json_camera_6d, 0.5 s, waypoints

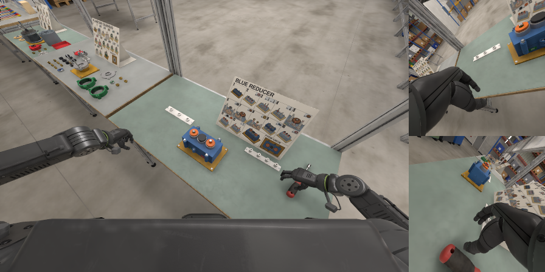R 376 207 601, -6 54 84, -73 -60 33, 50, tips 13 8 105, 20 70 106, 5 71 105, -8 34 55, -18 33 50. L -322 37 588, 0 56 83, -17 82 -55, 10, tips 13 -24 105, 13 -56 106, 5 -37 62, -9 -34 55, -18 -33 50. Base. Head 0 56. Camera 1551, 0 -56 -83
{"right": {"position": [0.376, 0.207, 0.601], "rotation": [-0.683, 0.593, -0.426, -0.728, -0.601, 0.331], "gripper": 0.050, "thumb": [0.013, 0.008, 0.105], "index": [0.020, 0.070, 0.106], "middle": [0.005, 0.071, 0.105], "ring": [-0.008, 0.034, 0.055], "little": [-0.018, 0.033, 0.050]}, "left": {"position": [-0.322, 0.037, 0.588], "rotation": [0.986, 0.140, -0.095, -0.169, 0.816, -0.553], "gripper": 0.010, "thumb": [0.013, -0.024, 0.105], "index": [0.013, -0.056, 0.106], "middle": [0.005, -0.037, 0.062], "ring": [-0.009, -0.034, 0.055], "little": [-0.018, -0.033, 0.050]}, "base": [0.000, 0.000, 0.000], "head": [0.000, 0.976]}

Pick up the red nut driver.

{"right": {"position": [0.409, 0.225, 0.586], "rotation": [-0.734, 0.561, -0.383, -0.679, -0.610, 0.409], "gripper": 0.050, "thumb": [0.013, 0.008, 0.105], "index": [0.020, 0.070, 0.106], "middle": [0.005, 0.071, 0.105], "ring": [-0.008, 0.034, 0.056], "little": [-0.017, 0.033, 0.049]}, "left": {"position": [-0.323, 0.037, 0.588], "rotation": [0.986, 0.140, -0.095, -0.169, 0.816, -0.553], "gripper": 0.010, "thumb": [0.013, -0.023, 0.105], "index": [0.013, -0.055, 0.106], "middle": [0.005, -0.036, 0.062], "ring": [-0.009, -0.034, 0.055], "little": [-0.018, -0.033, 0.050]}, "base": [0.000, 0.000, 0.000], "head": [-0.002, 0.976]}
